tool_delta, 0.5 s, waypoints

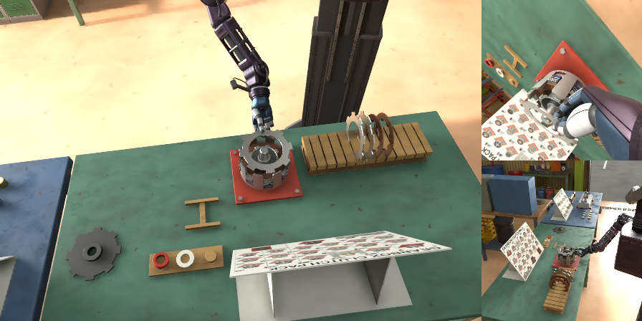R 14 783 656, 14 -19 -97, -2 98 -19, 0, tips 13 34 104, 20 45 105, 5 45 105, -9 36 47, -18 35 43. Base. Camera 912, -5 81 58, 100 6 0

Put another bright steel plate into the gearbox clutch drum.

R501505499502502501500t503520491i499492496m500491496r500500500l500500500 B500500500
